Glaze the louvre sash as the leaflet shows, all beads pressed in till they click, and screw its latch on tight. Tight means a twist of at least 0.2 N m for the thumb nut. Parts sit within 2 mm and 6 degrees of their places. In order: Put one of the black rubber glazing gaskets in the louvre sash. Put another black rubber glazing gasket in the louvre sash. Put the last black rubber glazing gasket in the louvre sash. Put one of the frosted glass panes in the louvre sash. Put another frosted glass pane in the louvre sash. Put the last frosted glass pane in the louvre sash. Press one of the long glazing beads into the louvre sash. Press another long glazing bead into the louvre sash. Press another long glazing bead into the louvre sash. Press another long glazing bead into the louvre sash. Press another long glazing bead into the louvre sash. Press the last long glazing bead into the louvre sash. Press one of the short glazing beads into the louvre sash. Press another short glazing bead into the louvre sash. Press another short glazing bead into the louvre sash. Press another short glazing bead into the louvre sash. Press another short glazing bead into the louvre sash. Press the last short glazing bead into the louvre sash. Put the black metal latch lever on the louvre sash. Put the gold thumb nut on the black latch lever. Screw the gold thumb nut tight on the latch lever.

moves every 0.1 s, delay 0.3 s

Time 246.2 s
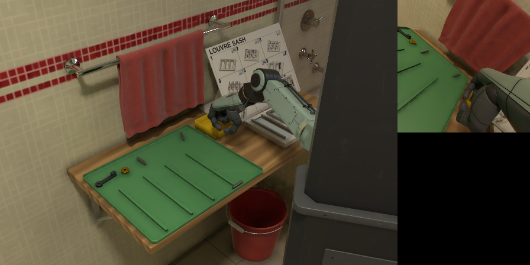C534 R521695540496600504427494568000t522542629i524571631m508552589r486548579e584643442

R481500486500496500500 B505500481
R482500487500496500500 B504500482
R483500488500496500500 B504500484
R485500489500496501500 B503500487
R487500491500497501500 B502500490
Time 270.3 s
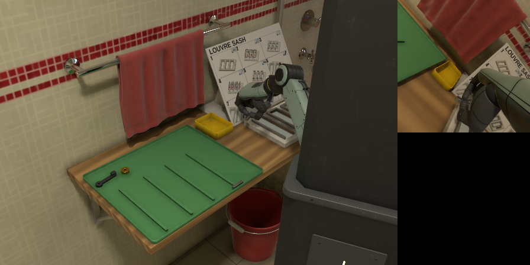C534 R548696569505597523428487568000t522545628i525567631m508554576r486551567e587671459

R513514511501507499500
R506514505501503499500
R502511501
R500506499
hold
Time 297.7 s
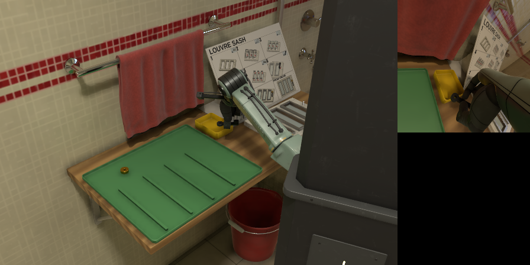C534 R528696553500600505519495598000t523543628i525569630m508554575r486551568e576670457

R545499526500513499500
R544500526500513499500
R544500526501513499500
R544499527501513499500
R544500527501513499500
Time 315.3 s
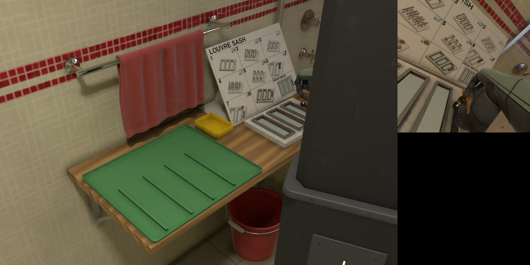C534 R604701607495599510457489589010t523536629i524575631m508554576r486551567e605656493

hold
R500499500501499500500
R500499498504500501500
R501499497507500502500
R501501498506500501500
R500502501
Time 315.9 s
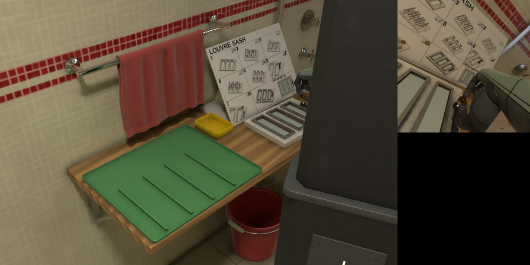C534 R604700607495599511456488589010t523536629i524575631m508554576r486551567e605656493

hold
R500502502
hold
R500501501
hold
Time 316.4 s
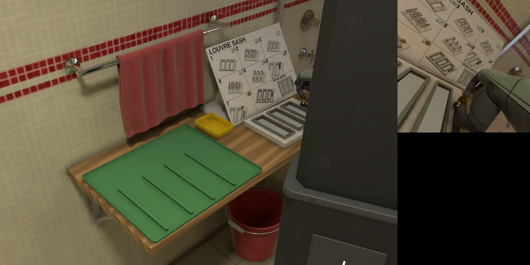C534 R604701607494598518457482588010t523536629i524575631m508554576r486551567e605658489

R500501501
R500503501
R500504500
R500505499
R500506499
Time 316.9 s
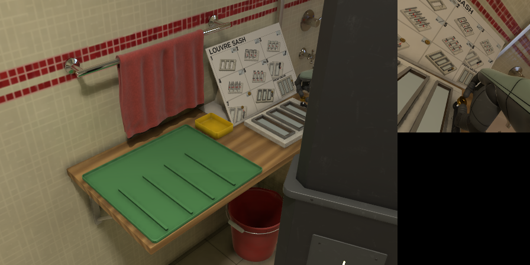C534 R604701607494598518457482588010t523536628i524575631m508554576r486551567e605658489

hold
hold
Rt500503499i501496498
Rt500501500i500499500
Rt500499500i500501500
hold
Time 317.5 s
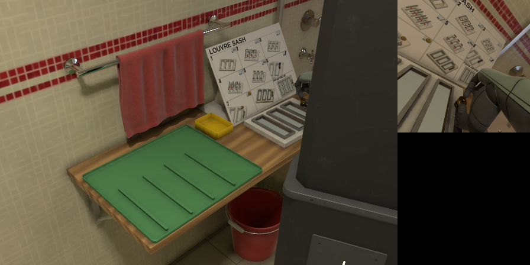C534 R604703607494598518457482588011t523535629i524575631m508554576r486551567e605658489

Rt500499500i500502500
Rt500498500
Rt500497500i499503500
Rt500494501i499506500m500499504r500499503
Rt499496500m500498508r500498507
Rt500497500m500498509r500497508
R500499500t500499499m500500507r500499507
R500491499501501501500t500499500m500500505r500500505
R499483498503502502500r500500503
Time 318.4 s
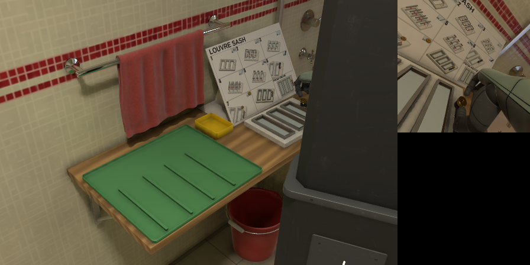C534 R604703607494598518457482588019t522529629i523582631m508553582r486549573e605658489

R496485495507505504500t500501500m500500502
R493492492512509506500r500500501
R492496490514510506500
R492497490515510506500
R491498491515510505500
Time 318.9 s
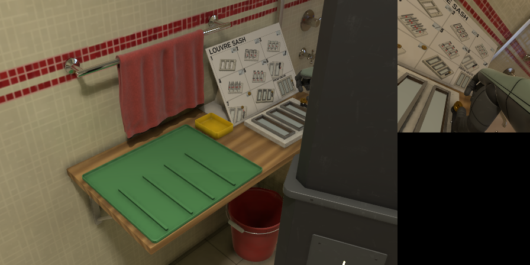C534 R603697606491596526463473589020t522529629i523583631m508552589r486548579e604661485

R491499492515510504500
R491498493515510504500
R491498493513509503500
R494499494510506502500
R496499497507504501500
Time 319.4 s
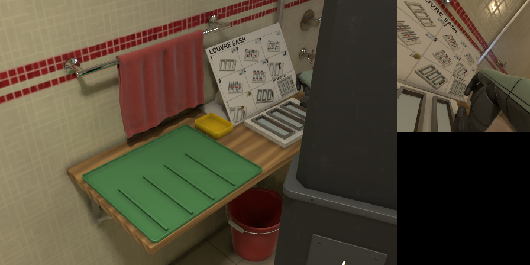C534 R598695602490584553483446583019t522529628i523583631m508552589r486549580e598669466

hold
R499500500
hold
hold
Rt504502502i500504502m500500502
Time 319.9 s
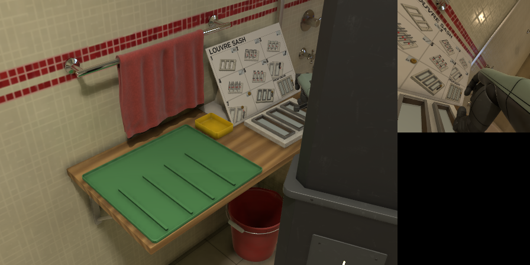C534 R596694601493577564491436576019t522529628i523583631m508552589r486549580e595672457

Rt530518503i499521509m499499518r500499508
Rt552540494i501551507m497534554r499508537
Rt551560477i505575486m497597550r494556562
Rt524567463i512560477m499620512r493617530
Rt491557464i511531480m501585480r492604499
Rt486532479i507510490r495556478
Rt492511491i501499501m500506495
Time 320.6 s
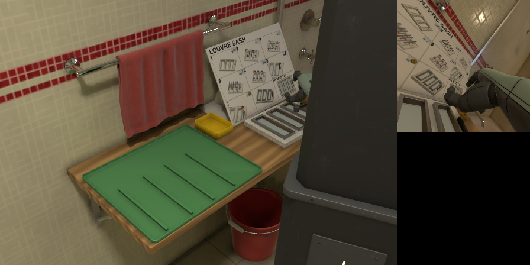C534 R596694601493577564491436576029t576568624i523639638m505593648r486562625e595672457

Rt500490508i492474523m499474516r500492506
Rt494473516i488435536m499418518r503445521
Rt480458515i492404526m501387477r507397496
Rt465451502i498419507m503414445r508402450
Rt467459493i500457496m502465449r505447442
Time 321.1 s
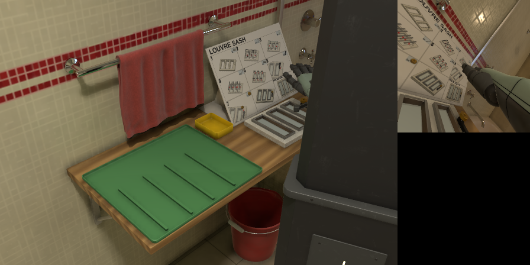C534 R596694601493576564491436576027t573620591i531663625m505669635r478664626e595672457

Rt478474493i500490497m501494478r502488467
Rt489489497i500501500m501499493r500498491
Rt488491494i499508503r500500494
R500503500t492497496i499503501r500501495
R501507500t497498498i499503501
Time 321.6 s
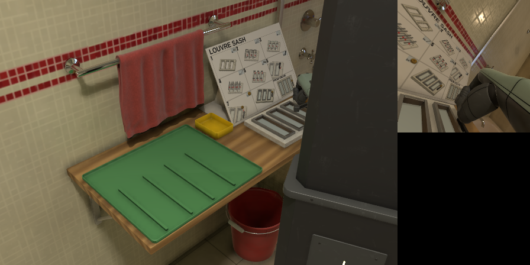C534 R596694601493577564491436576000t540563603i525550646m508553592r487548586e595672457

R500511505t499499498i500498500
R498513514t499499498
R500512520i500498499
R506510520
R516506515
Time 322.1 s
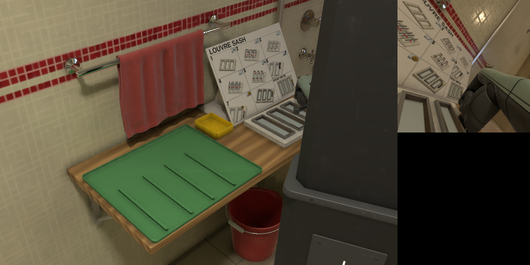C534 R596697602493577564491436576000t528553597i523560650m508552590r487548580e595671458

R525501508i500502501
R527499497
R523499485i500501500
R512501475
R499501470
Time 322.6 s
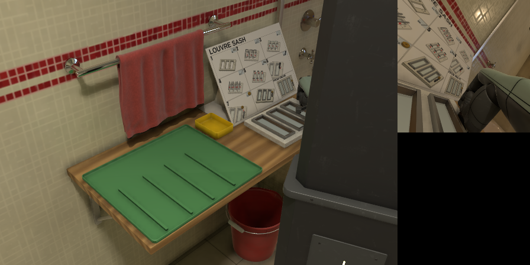C534 R602701610493577564491436576000t527552597i523557649m508552590r487548580e598669467

R484501474
R472501485
R470500501
R475500515i500502501
R487499524
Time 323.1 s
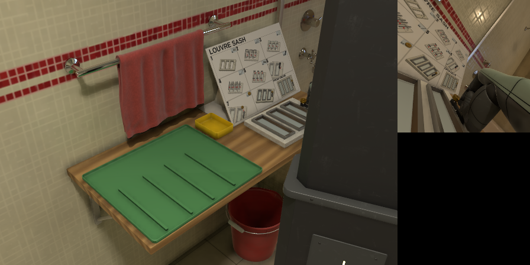C534 R606701599493576564492436576000t527552597i523557649m508552590r487548580e597672456

R502501527i500501500
R515501522
R525500512
R527500498i499502501
R524499485
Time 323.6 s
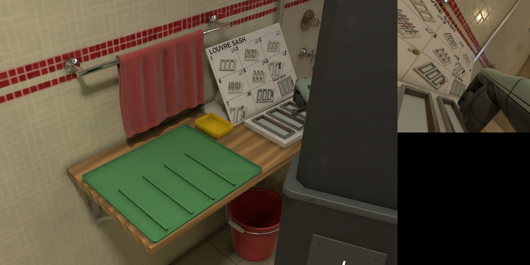C534 R597701607493577564491436576000t527553596i524557649m508552590r487548580e596670463

R514500474
R499500469i501496499
R483500474i501494498
R471501485i501495498
R469501501500500500500
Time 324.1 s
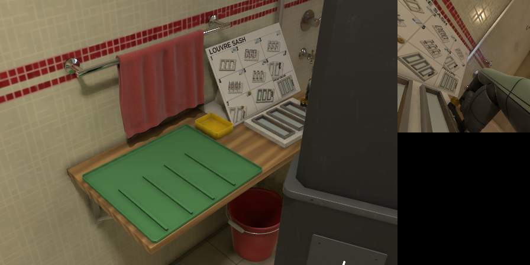C534 R609701605493576564492435576000t527553596i522563650m508552590r487548580e598670462

R475500515
R488500524i500499500
R502501527
R515501522i500501500
R525500512
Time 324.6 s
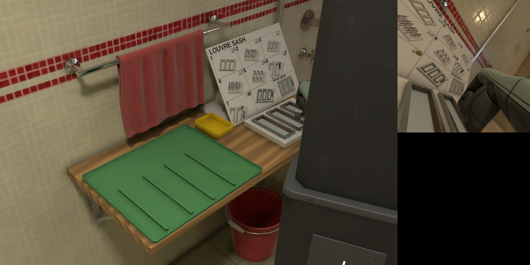C534 R596701601493576564492435576000t527553596i524556648m508552590r487548580e595672457

R527500499i500502501
R524499485
R513499474i500496499
R498501469i500496499
R483502474i501494498
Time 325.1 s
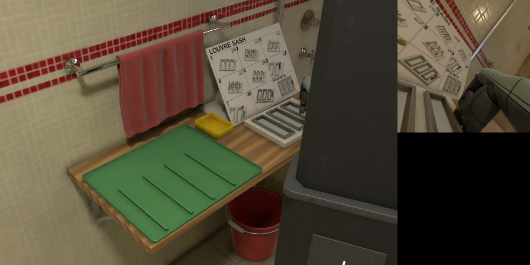C534 R605701610493576564492435576000t527553596i523560649m508552590r487548580e598669467

R472502486i501494498
R471501502
R476500516i500501500
R488500525
R501500527i500502501
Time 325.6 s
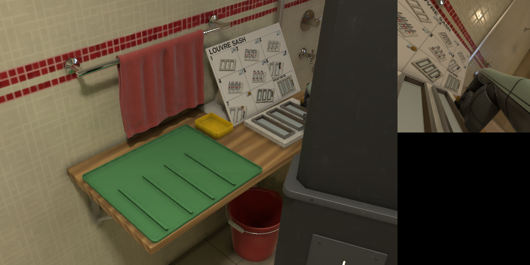C534 R602701597493576564492435576000t527553596i523556649m508552590r487548580e596672454

R513500521
R524500512
R527500498
R524499484
R514500474i500497499
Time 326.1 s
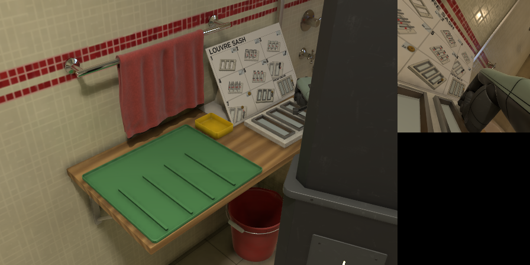C534 R598701609493576564492436576000t527553597i524557649m508552590r487548580e596669465

R499502470
R490502475i501493498
Ri501494498
R497501498i500498499
Ri500501500
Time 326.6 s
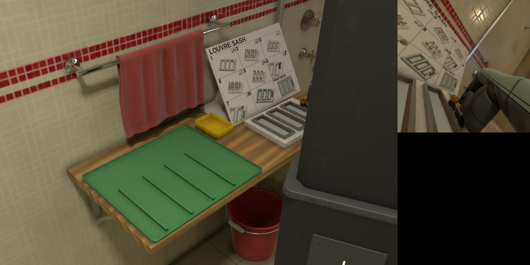C534 R608701601493576564492435576000t527553596i523561650m508552590r487548580e598671459

hold
R500499499i500501500
R497499499i500499500
R486500499i500498500
R475500499i500499500
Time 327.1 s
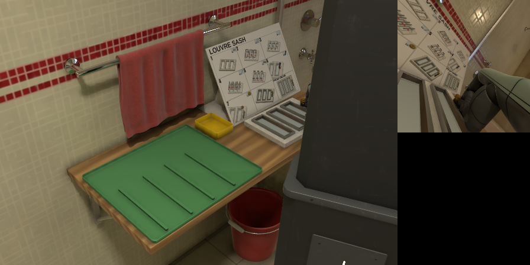C534 R606702598493576564492435576000t527553596i523557648m508552590r487548580e597672456

R475499508i500501500
R481498520
R495499527
R508501527
R521500518
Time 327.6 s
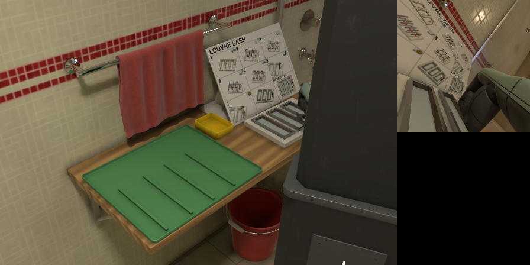C534 R598701599493576564492436576000t527553596i523557649m508552590r487548580e595672455

R527499505
R526499489
R521500478i500501500
R507502470i500497499
R491503469i501495499
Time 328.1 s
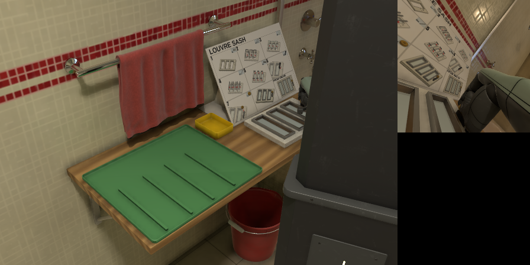C534 R603701610493576564492436576000t527552597i523558649m508552590r487548580e598669467

R477502479
R470500493
R473501508
R482500520i500501500
R495499527
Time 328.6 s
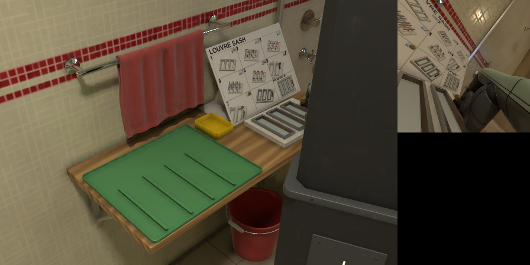C534 R606701598493576564492435576000t527553596i523557649m508552590r487548580e596672455

R507500527
R520500518
R528500506
R527500491
R520500480i499503501
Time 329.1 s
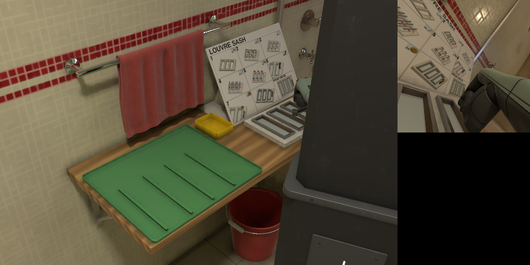C534 R597701608493576564492435576000t527553596i524558649m508552590r487548580e596670464

R506500472i499502501
R492500470i500498499
R478500479i501494498
R469502492i501492498
R471503509i501491498
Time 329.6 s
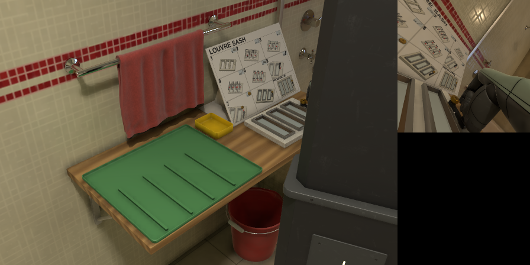C534 R609701603493576564492435576000t527553596i522567652m508552590r487548580e598671460

R479501522i501493498
R494499527i500498499
R508499526
R520499518
R526500506i500499500
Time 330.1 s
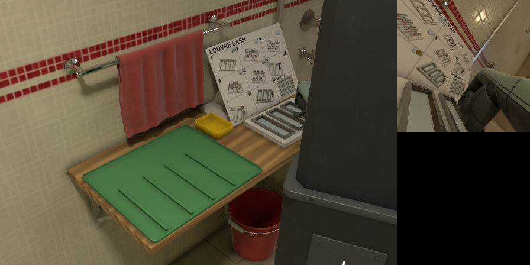C534 R596701602493576564492435576000t527553596i523557649m508552590r487548580e595671458

R526500491
R520499480
R506501472i501497499
R490502471i501495499
R476502480i501495498
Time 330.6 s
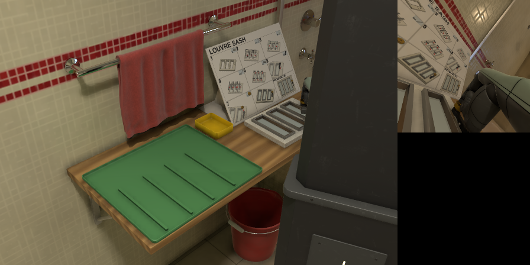C534 R606701609493576564492435576000t527553596i523560650m508552590r487548580e598669466

R468502493i501497499
R473500508i500501500
R481499519
R495499525
R507501525i500498500
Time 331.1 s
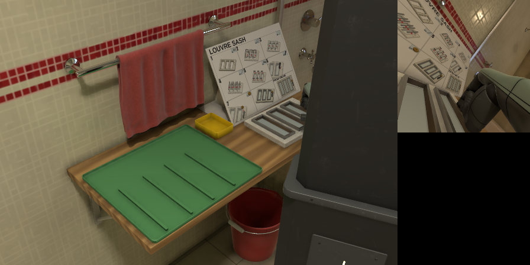C534 R600701598493576564492435576000t527553596i524556648m508552590r487548580e595672455

R520501517
R527500506i500499500
R527499490i500501500
R522498478i500499500
R507500471i500497499
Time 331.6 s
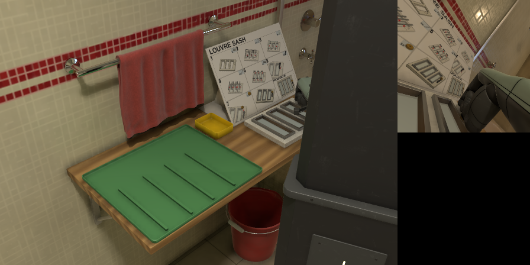C534 R600702609493576564492435576000t527553596i524556648m508552590r487548580e597669466

R492501470
R490501481i501497499
Ri500499500
Ri500501500
hold
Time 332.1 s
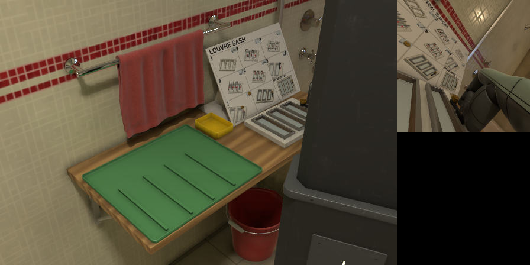C534 R607701599493576564492435576000t527553596i523558649m508552590r487548580e597671457

R498500499
R487496497i500499500
R479493498i500498499
R493490505i500499500
R512489513i500501501
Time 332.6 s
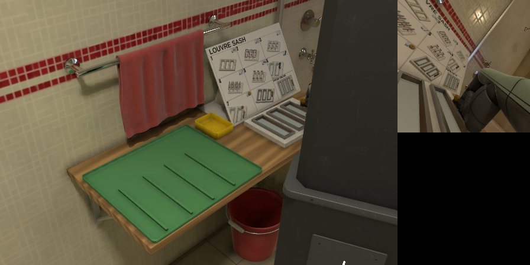C534 R606701598493576564492435576000t527553596i523558649m508552590r487548580e596672455

R521488517
R520490516
R512493509
hold
hold
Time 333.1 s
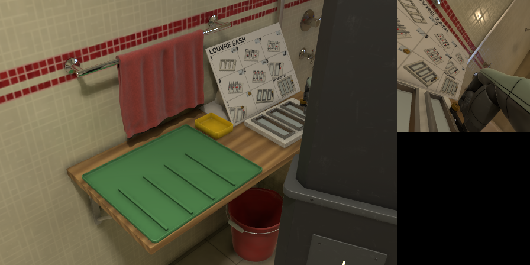C534 R605697601493576564492435576000t527553596i523557649m508552590r487548580e597671459

R500500500
hold
hold
hold
R500500500
